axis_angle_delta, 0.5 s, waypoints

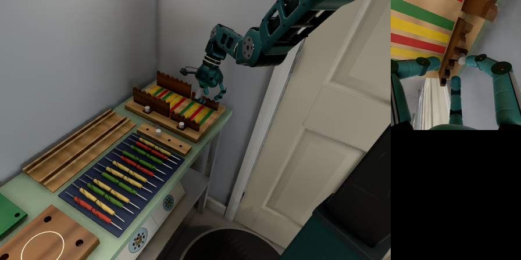R 493 -149 64, 10 -25 -96, 23 -94 27, 43, tips 0 -35 140, 23 13 153, -23 13 153. Base. Camera -108 453 653, 54 -50 -67, -60 -79 10

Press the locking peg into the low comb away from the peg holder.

position: -0.9 -0.2 -1.4; rotation: -0.53 0.77 -0.35 0.1; gripper: 4.3; thumb: 0.0 0.0 0.0; index: 0.0 0.0 0.0; middle: 0.0 0.0 0.0
base: 0.0 0.0 0.0
